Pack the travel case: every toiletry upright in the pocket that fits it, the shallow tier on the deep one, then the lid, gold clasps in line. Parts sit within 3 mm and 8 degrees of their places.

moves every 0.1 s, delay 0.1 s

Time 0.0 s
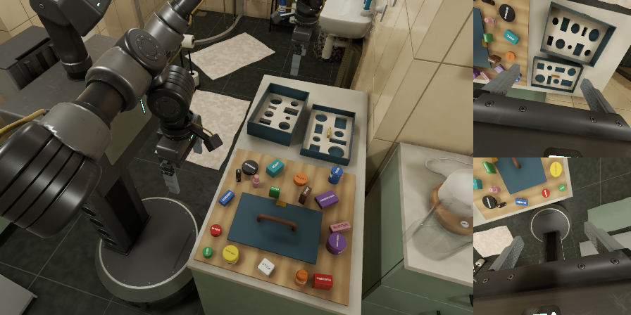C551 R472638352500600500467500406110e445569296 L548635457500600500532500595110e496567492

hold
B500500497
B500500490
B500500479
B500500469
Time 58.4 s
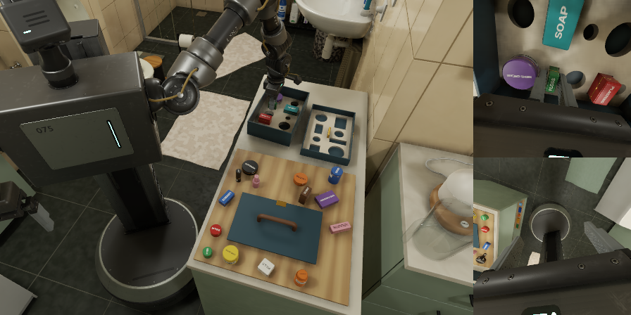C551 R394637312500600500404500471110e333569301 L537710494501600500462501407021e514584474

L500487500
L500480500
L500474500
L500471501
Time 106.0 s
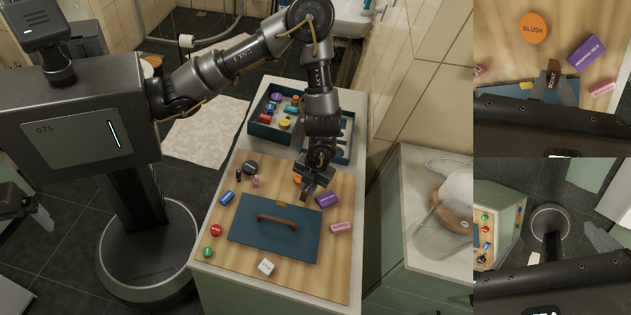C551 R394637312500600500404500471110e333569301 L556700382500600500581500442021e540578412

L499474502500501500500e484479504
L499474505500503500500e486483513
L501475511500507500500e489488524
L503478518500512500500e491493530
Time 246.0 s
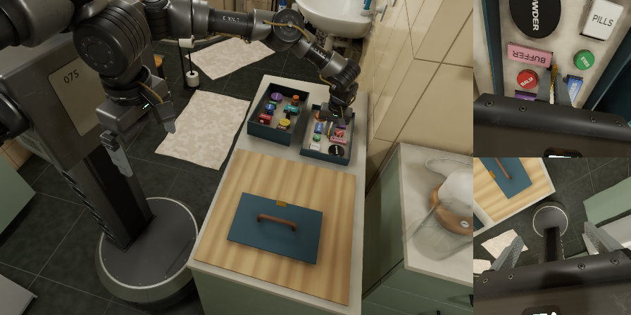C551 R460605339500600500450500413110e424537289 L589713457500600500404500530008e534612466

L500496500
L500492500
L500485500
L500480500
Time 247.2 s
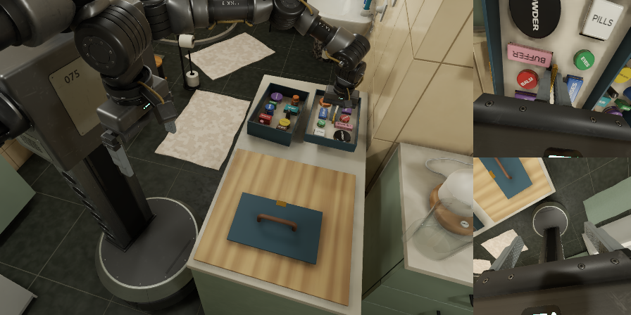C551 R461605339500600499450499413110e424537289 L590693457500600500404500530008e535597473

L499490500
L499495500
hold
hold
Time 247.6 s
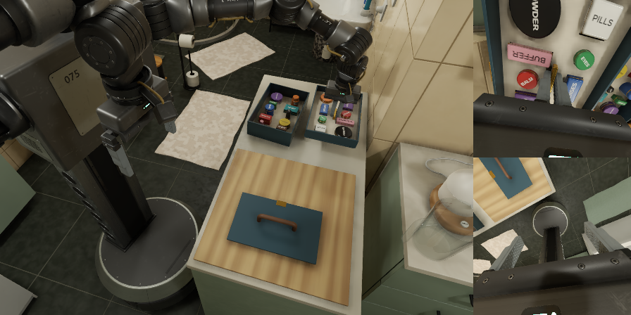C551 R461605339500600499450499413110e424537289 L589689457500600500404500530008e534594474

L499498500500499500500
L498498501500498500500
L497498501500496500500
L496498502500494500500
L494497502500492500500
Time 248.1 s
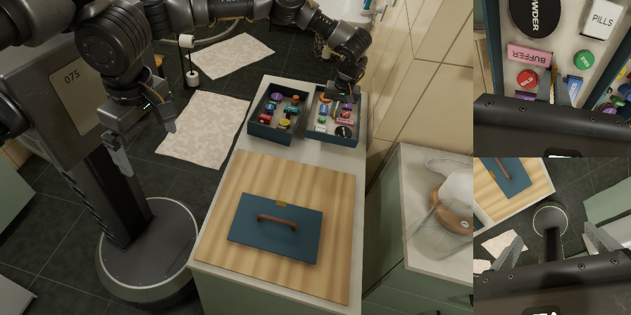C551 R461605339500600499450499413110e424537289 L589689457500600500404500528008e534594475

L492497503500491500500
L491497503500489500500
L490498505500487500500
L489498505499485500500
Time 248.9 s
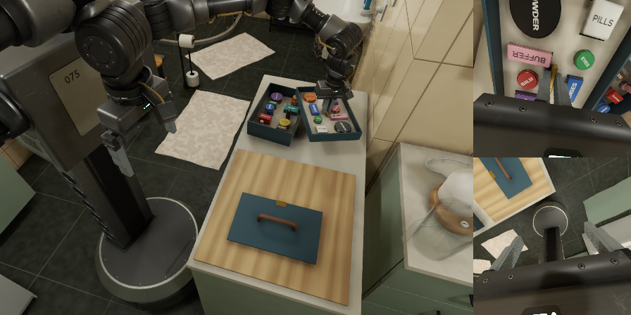C551 R461605339500600499450499413110e424537289 L581689461500600499401500489008e531594486

L487498506500482500500
L487499506500482500500
L486499507500482500500
L486498506500481500500
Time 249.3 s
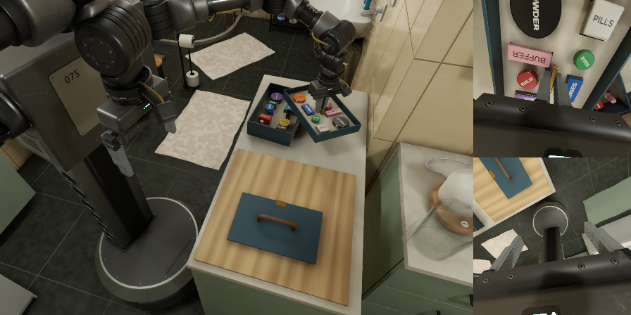C551 R461605339500600500450499413110e424537289 L576690464500600500407500463008e528595493

L486498507500481500500
L487498507500482501500
L487498507500482501500
L488498506500482500500
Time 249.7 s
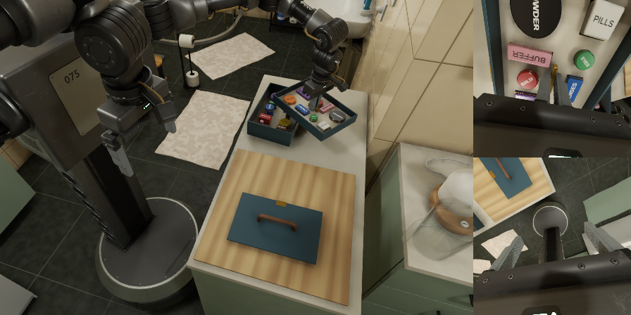C551 R461605339500600499450499413110e424537289 L572690466500600500419500441008e526596500

L487497506500482500500
L487497506500481500500
L489497506500481500500
L489498506500482500500
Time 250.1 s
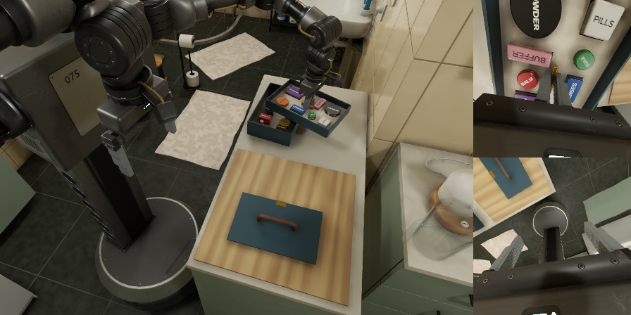C551 R461605339500600499450499413110e424537289 L566690469500600499441500419008e522597505

L489497505500482500500
L488497505500482500500
L487498505500481500500
L487498505500481500500
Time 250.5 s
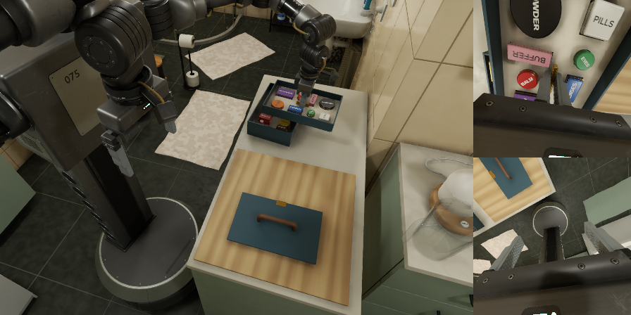C551 R461605339500600499450499413110e424537289 L562689472500600500462500408008e520598510

L488498505500482500500
L490498505500482500500
L490498505500482500500
L490498505500481500500
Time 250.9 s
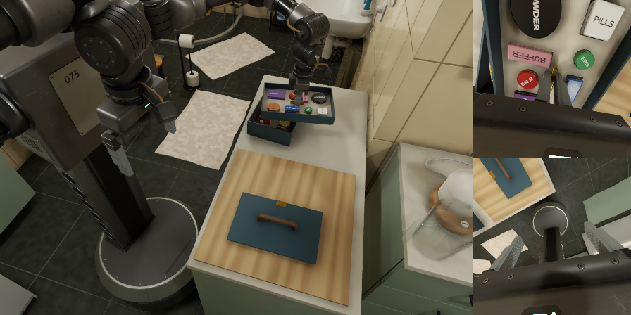C551 R461605339500600499450499413110e424537289 L557690474500600500492500400008e516599514

L490498506500481500500
L490498506500482500500e494497508
L490498505500482500500
L490497504500482500500
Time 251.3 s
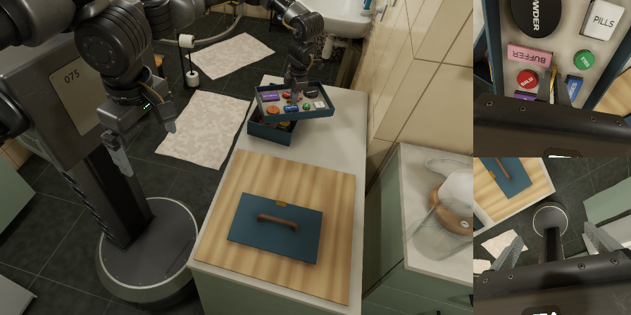C551 R461605339500600499450499413110e424537289 L553690477501600500520500402008e514599518

L490498505500482501500
L491497504500482501500
L492497504500481500500
L492497504500481500500
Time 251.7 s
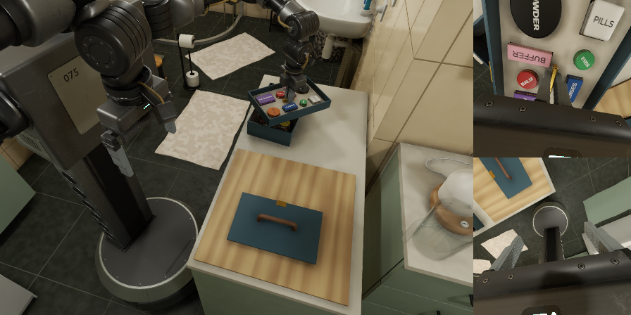C551 R461605339500600499450499413110e424537288 L549690479500600500545500411008e511599520

L491498504500482500500
L491498504500482500500
L492499504500482500500
L493500503500483500500
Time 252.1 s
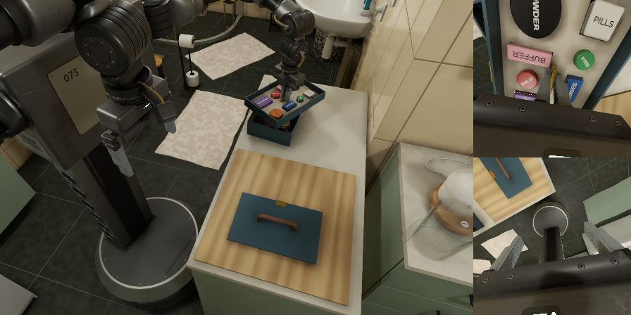C551 R461605339500600499450499413110e424536288 L546690480500600500568499427008e509599523

L494500501500484500500
L496500502500486500500
L497501503500487500500
L497502502501489500500
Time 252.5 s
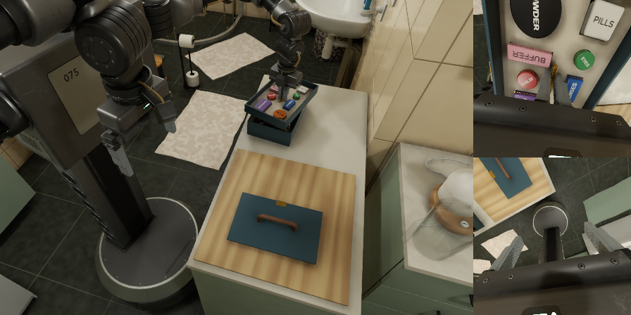C551 R461605339500600499450499413110e424536288 L544690482500600500584499445008e507600525

L497502501501491500500
L498501500500493500500
L498501500500494500500
L499500500500496500500
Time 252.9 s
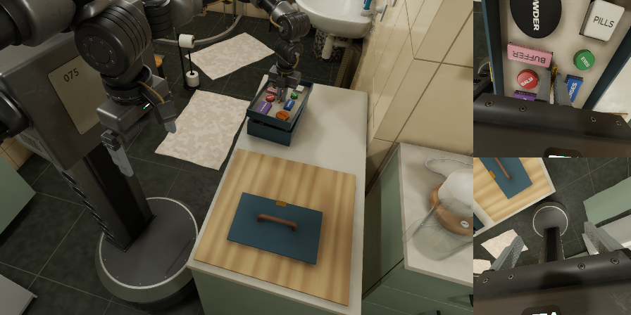C551 R461605339500600499450499413110e424536288 L543692482500600500590500457008e507600525

L499500500500498500500
L499499500500499500500
hold
hold
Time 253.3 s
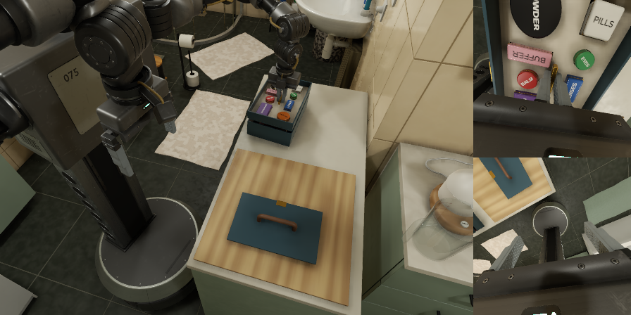C551 R461605339500600499450499413110e424536288 L543693482500600500592500461008e507600525

hold
hold
L499497500
hold
hold
L499498499
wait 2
L500498499500499500500
L501499499
L501500498
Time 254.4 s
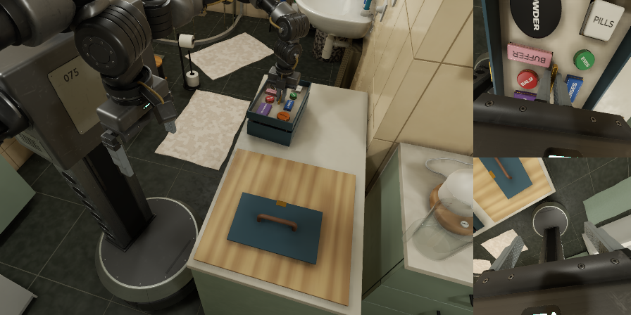C551 R461605339500600499450499413110e424536288 L543693482500600500592500462008e507600525

L500501499
L500500499
L500499499499500500500
hold
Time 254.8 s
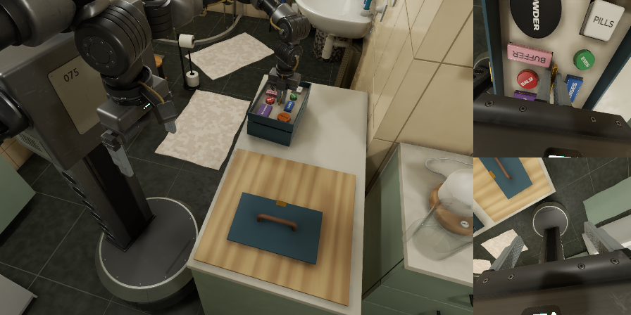C551 R461605339500600499450499413110e424536288 L543694482500600501593500462008e507601524

L499498500
hold
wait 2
L499498500
L498499500
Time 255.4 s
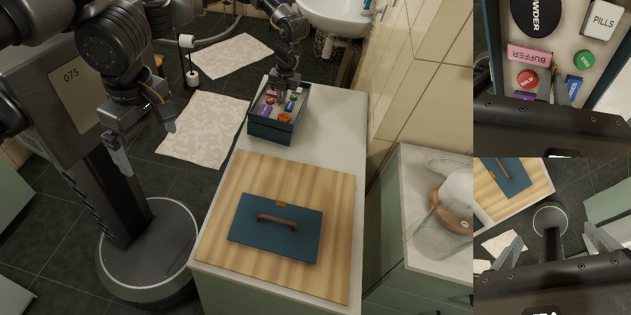C551 R461605339500600499450499413110e424536288 L543694482500600500593500462008e507601525

L499499499
L499500499
L500500499
hold
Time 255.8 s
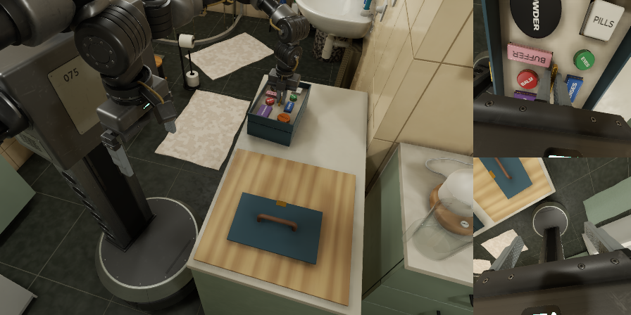C551 R461605339500600499450499413110e424536288 L543695482500600499593500462008e507601525

hold
L499499500
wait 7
L499500500
L499501501
L499501501
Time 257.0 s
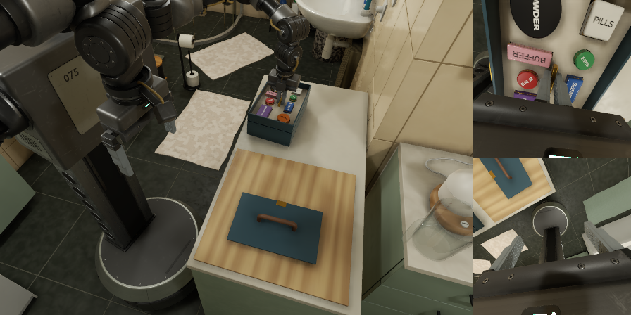C551 R461605339500600499450499413110e424536288 L543695482500600499593500462008e507601525

L499500500
L499499499500500500500
hold
hold
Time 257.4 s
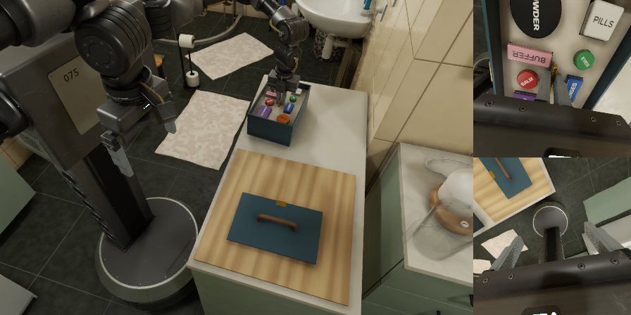C551 R461605339500600499450499413110e424536288 L543696482500600500592500462008e507601524

L500499500
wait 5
L500501500499500500515
L500501500499500500508
hold
hold
hold
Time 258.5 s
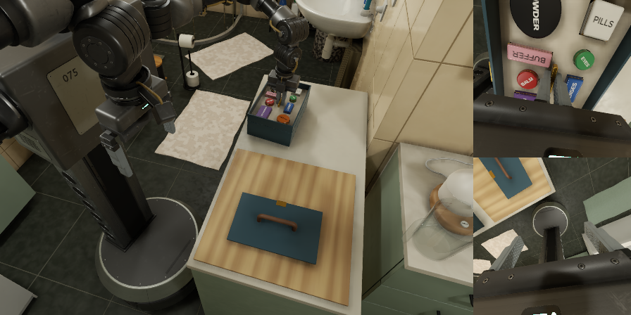C551 R460605339500600500450500413110e424536288 L543696482500600500592500462008e507601524

hold
hold
L499501500500500500500
hold
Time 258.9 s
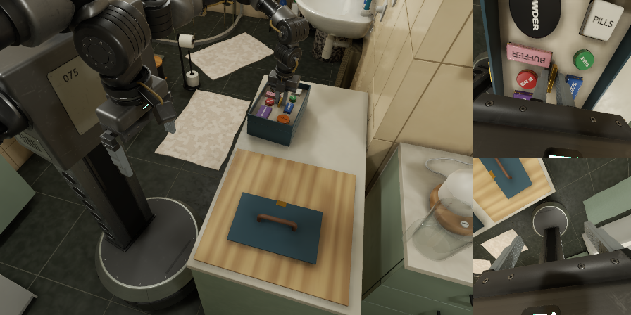C551 R460605339500600500450500413110e424537288 L543696482500600500592499462015e507601524

hold
L499497500
L499492500
L500484499
L500478497500501500500
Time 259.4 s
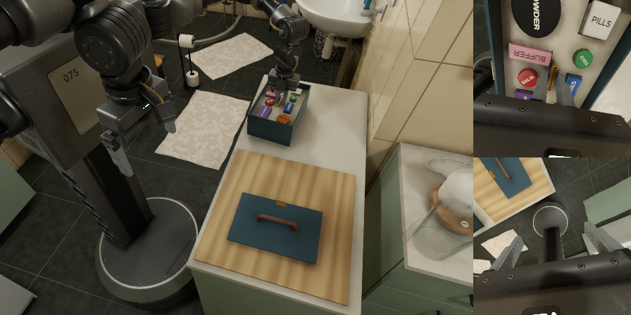C551 R461605339500600499450499413110e424537288 L543695482501600500592499462016e507601525

L499474488500504500500
L498475477500508500500
Re500501500 L496482466500511500500e517491482
L494490459501513501500e523489475
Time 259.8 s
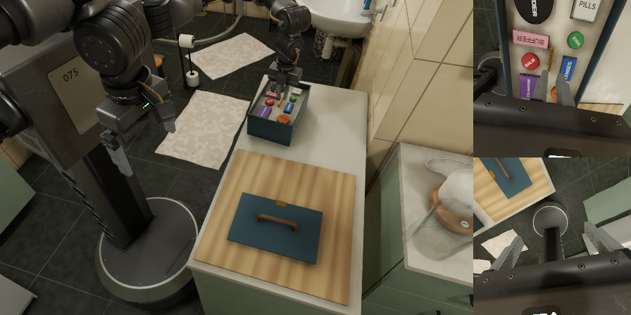C551 R460605339500600499450499413110e424536288 L542684476501600499589499455016e508599524

L495495455500515500500e525487470
L496498456500515500524e524487467
L495500456500515500500e524489465
L494500457500515500500e522494464
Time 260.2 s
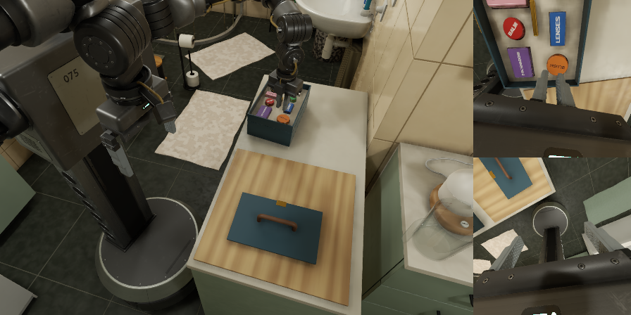C551 R460605339500600499450499413110e424537289 L540683457501600500578499437017e518594512

L493499454500515500500
L494501454500515501500
L495501454500515501500
L495502454499515500500
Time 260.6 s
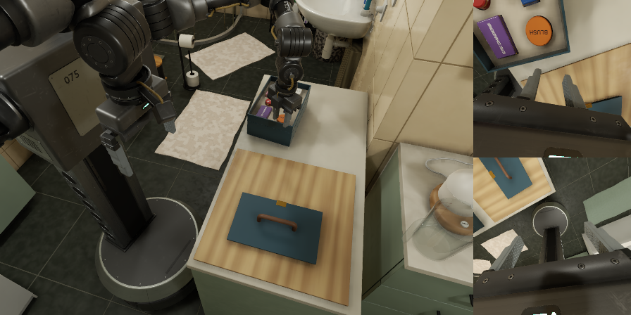C551 R460605339500600499450499413110e424537289 L538683439500600500562500422040e527592496

L494503454499515500500
L496503455500515500500
L497504455500515500500e510498454
L498505456500514500500
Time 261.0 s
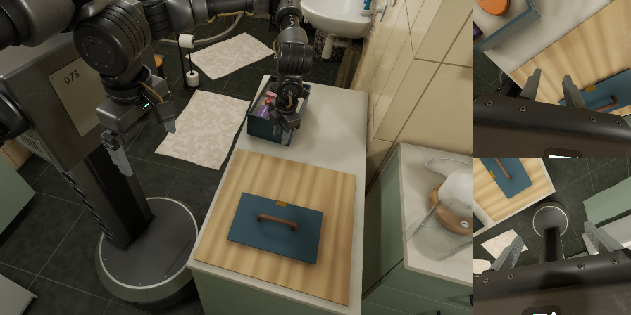C551 R460605339500600499450499413110e424537289 L536684419500600500544500410040e533592478

L497506456500514500500
L495508456499515500500
L495508458499515499500
L495508459500515499500
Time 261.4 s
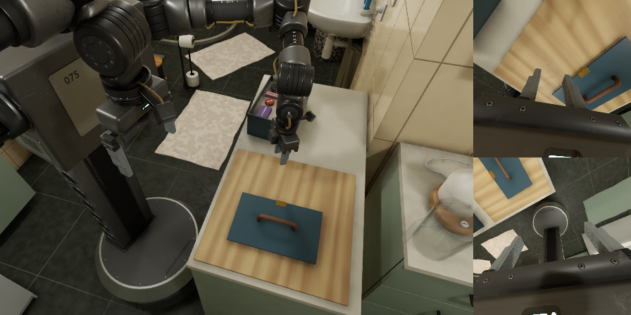C551 R460605339500600499450499413110e424537289 L535687401500600500524500403040e536593459

L495508459500514500500
L495508458500514500500
L495508456500515500500
L495507456500515500500e490502455
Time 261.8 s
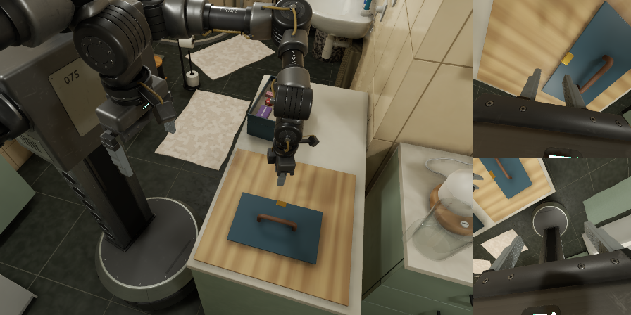C551 R460605339500600499450499413110e424537289 L533690384500600500503500400040e535595441

L495508457499514500500e487502457
L495510458499514499500
L496515462499513499500
L497519467500511500500
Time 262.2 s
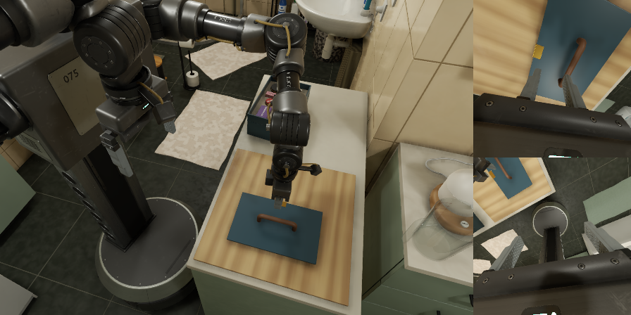C551 R460605339500600499450499413110e424537289 L531694366500600500482500402040e530597423

L498523476500507500500
L499525487500504499500
L500523496
L500517500
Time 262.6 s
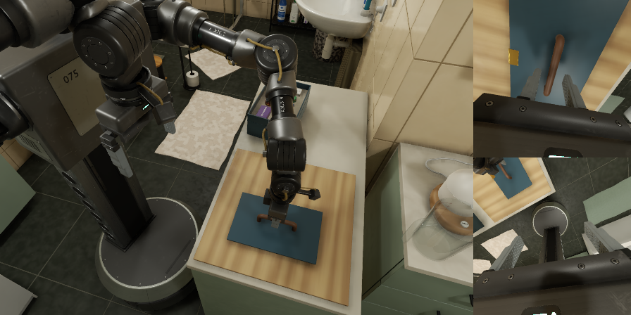C551 R460605339500600500450500413110e424537289 L530704357500600501473501404040e524604411

L500511501
L500507501
hold
hold
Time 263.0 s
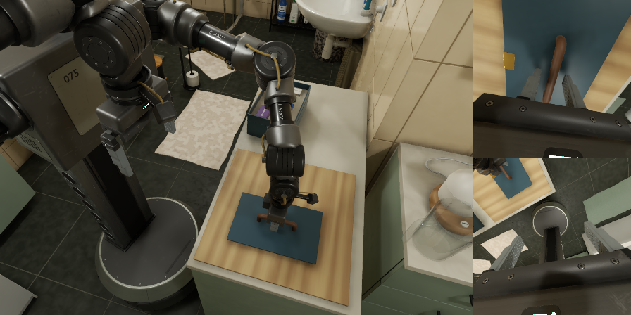C551 R460605339500600499450499413110e424537289 L530708357500600500473500404040e523608410

hold
hold
L500500500
hold
L501501500
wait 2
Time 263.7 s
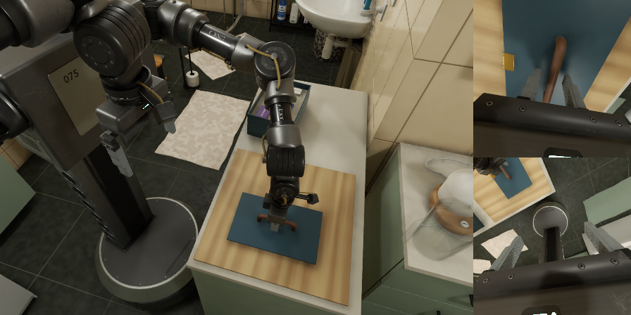C551 R460605339500600500450500413110e424537289 L531709357501600500473500404040e523608410

hold
L500499500500500500460
hold
hold
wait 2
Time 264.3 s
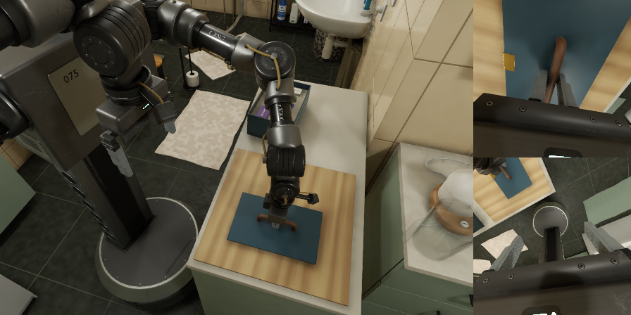C551 R460605339500600500450500413110e424537289 L531708357500600500473500404014e523608410

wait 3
L500498500
L500495500
L500489499
L500484500
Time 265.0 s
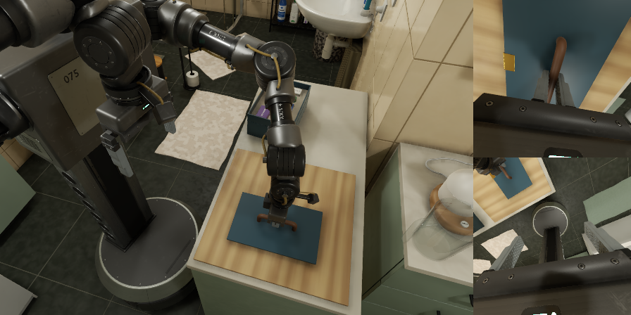C551 R460605339500600500450500413110e424537289 L531708357500600500473500404013e523608410

L500479503500499500500
L500476508500497500500
L501473515500495500500
L502472522500493501500
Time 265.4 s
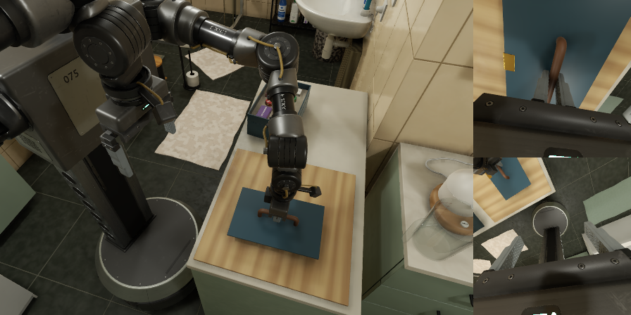C551 R460605339500600500450500413110e424537289 L531701358501600500474500403013e525602413

L502470528500491501500
L502470532500490500500
L502474535500488500500e512480537
L503478537500488500500e510482537
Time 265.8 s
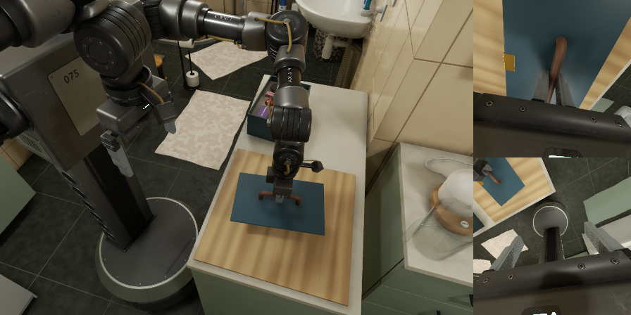C551 R461605339500600500450500413110e424537289 L532688369501600500487500401013e531595425

L504482539501487501500e507480535
L505484539501487501500e506480537
L503486539500487500500e504486538
L502487539500487500500e503490539
